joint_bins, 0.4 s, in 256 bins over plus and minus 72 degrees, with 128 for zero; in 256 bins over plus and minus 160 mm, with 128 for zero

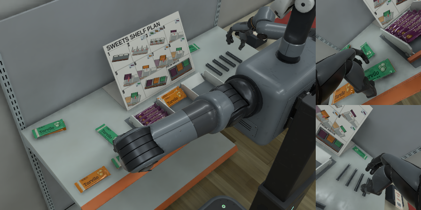R joints -21 70 -1 130 40 -55 39, 469 -373 154, 0 0 -100, 100 0 0, 42, tips 17 17 124, 26 76 125, 6 76 125, -13 40 67. L joints 14 101 -78 126 -24 -30 118, 369 346 35, 0 0 -100, -100 -1 0, 34, tips 17 -11 112, 27 -81 113, 6 -43 74, -13 -40 66. Torso joints 797. Base. Camera -307 838 1194, 50 -47 -73, -66 -75 3

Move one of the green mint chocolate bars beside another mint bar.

128 128 128 128 128 128 128 113 128 128 128 128 128 128 128 128 128 128 128 128 127 122 128 122 125 128 129 91 128 128 128 128 128 128 128 128 128 128 128 128 128 128 128 128
